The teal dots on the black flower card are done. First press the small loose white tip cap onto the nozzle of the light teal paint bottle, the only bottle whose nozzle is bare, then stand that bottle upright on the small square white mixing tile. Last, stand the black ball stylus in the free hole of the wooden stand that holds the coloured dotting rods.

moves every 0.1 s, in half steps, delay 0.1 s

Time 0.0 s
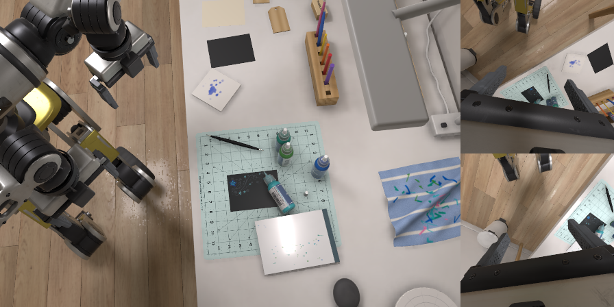C569 R427684295500600500563500578110e377636243 L441684354500600500563500578110e443628426

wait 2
L498500498498496502500
L495500493493490505500
L494500487489484511500e497508510
L492498481484478514500e495508511
L489496476482472518500e494512513
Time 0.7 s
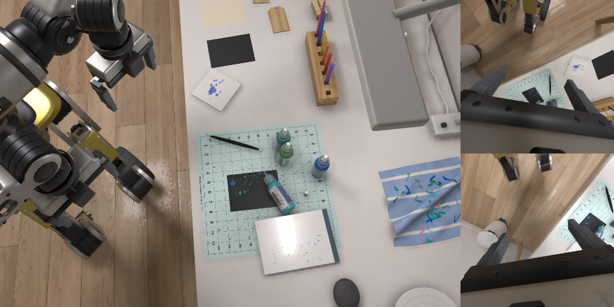C569 R427684295500600500563500578110e377636243 L440684352494599492554510584110e442629428

L488492470477466521500e494518515
L488488464474460527500e495524520
L489482458471456535500e497528520
L492474453469452540500e497532522
L496466449468446546500e497534522
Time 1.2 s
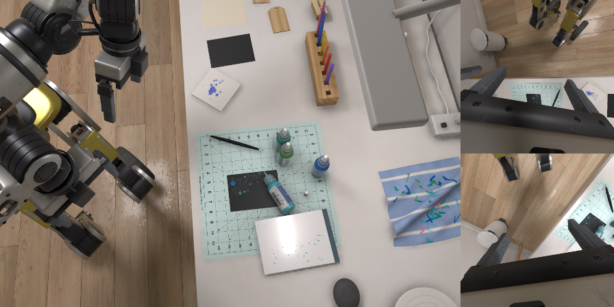C569 R427684295500600500563500578110e377636243 L437680342475590463513541590110e441635433

L503458446467442552500e499538522
L511448445466440558500e501544520
L521440444465440566500e504548519
L531432447466440576500e506550515
L545428451467442583500e509548511
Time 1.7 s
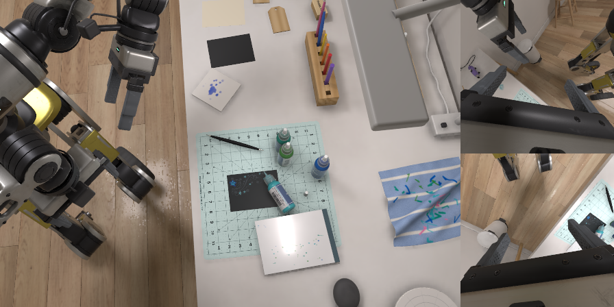C569 R427684295500600500563500578110e377636243 L441665327464553423439549562110e442647438

L558428457468444591500e511548507
L569432462469448597500e516550502
L581440468471452601500e518548498
L592452473472458605500e521546495
L600466476476462610500e526542487
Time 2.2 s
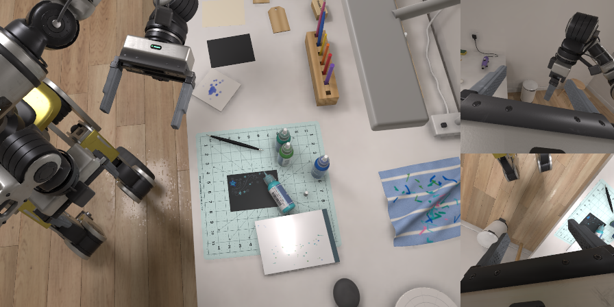C569 R427684295500600500563500578110e377636243 L460649318482503402403480517110e446660438

L604484477478466612500e528538483
L604504477480468612500e529534479
L600524476484470611500e529530476
L594542476486474609500e532528472
Re500496500 L588558473487474605500e532518468
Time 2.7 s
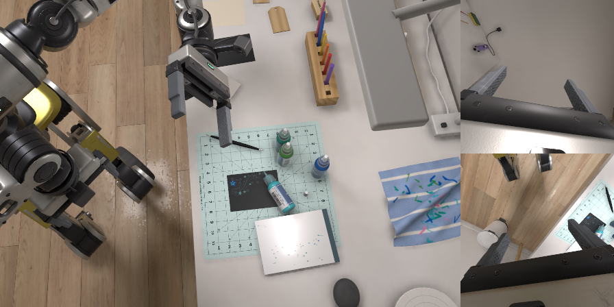C569 R427684295500600500563500578110e377636243 L487652311519487403465407506110e454668432

Re500498502 L578572472489474601500e533510466
L572590473494470606500e533504464
Re500496502 L558602475499470599500e531498464
Re500506500 L542602483501470587500e526494467
L534598490502468577500e526492469
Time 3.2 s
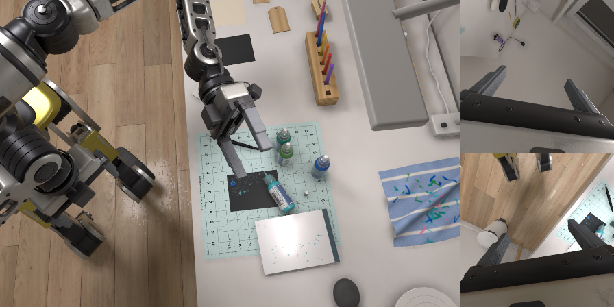C569 R427684295500600500563500578110e377635243 L504674305545512412548413512110e462669423

Re500502500 L527596497507466569500e522486469
L521592507508464562500e518484468
Re500498502 L516584514509464554500e518482472
L512576520510464548500e513480477
L509566525511466542500e511480479
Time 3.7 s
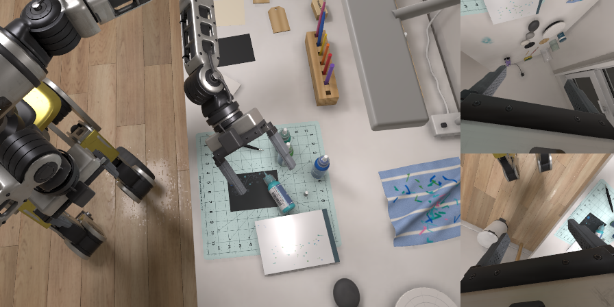C569 R427684295500600500563500578110e376636244 L509697307555546431580448529110e466665416

L507556527510468534500e511482477
Re502500498 L506548529511470528500e508480481
L504542529509472521500e506478485
L505532527508476517500e504484488
L503520521506482513500e503488490
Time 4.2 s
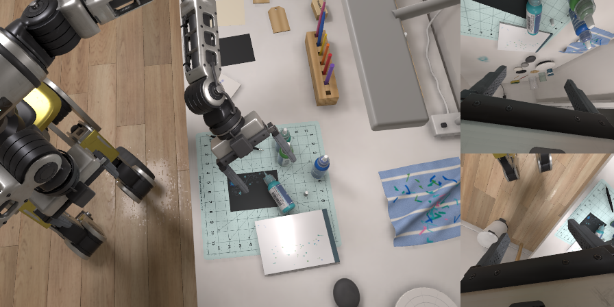C569 R427684295500600500563500578110e377636243 L511710314558565451580465548110e468660411

L502516516505486509500e503492492
L501510510503492504500
L499504504502496502500
hold
hold
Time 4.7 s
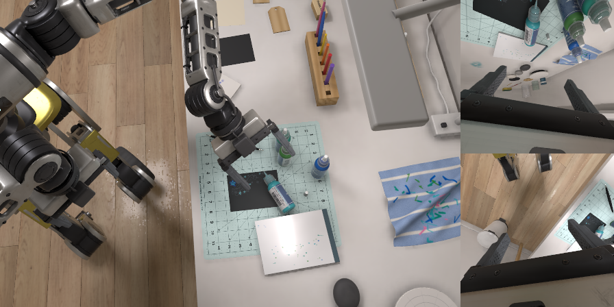C569 R427684295500600500563500578110e377636243 L511712316558569457578467553110e469659410

L500502500502500502460
L502510500507500507460
L504520499512498516460
L506540497519496525483
L509558495524494529500
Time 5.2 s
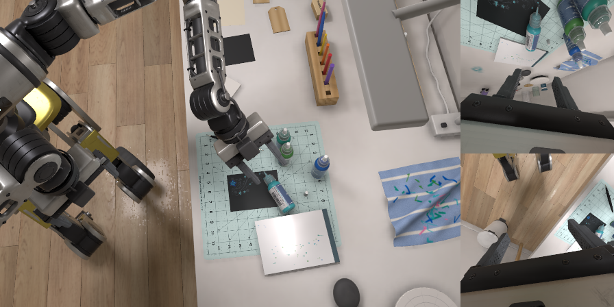C569 R427684295500600500563500578110e377636243 L512717316551578464581471551053e471658405

L509566493525494527500
L509564495521494525500
L508556497516496518500
L506548497511498511500e509508461
L504528497
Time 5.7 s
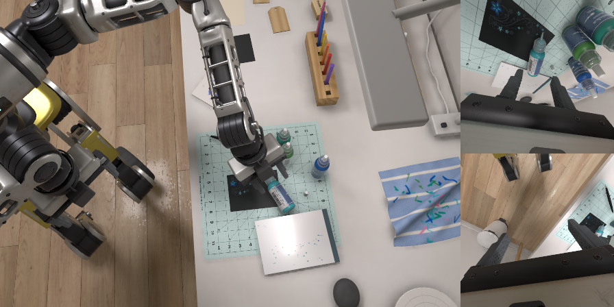C569 R427684295500600500563500578110e377636243 L514731315536591480584478550053e474659393

L502510498
hold
hold
L508522497500500502500
L515544494
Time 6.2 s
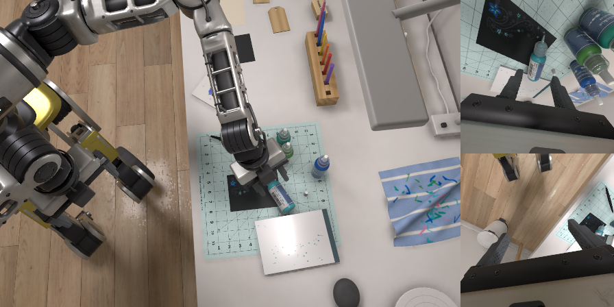C569 R427684295500600500563500578110e377636243 L515735314534592481584479550053e475660389

L515552494
L511546495
L508536497
L506528497500498500500
L502514498
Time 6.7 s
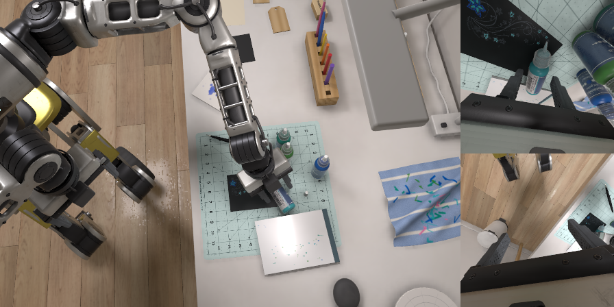C569 R427684295500600500563500578110e377636243 L518747313534592481584480551053e476666385

L500504498
L500500500
L500500500500500500495
hold
hold
L500500500500500500495
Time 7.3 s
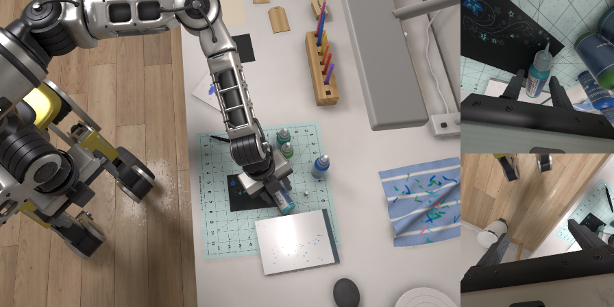C569 R427684295500600500563500578110e377636243 L518747313534592481584480551048e476666384

hold
L500500500500500500495
hold
L500500500500500500495
hold
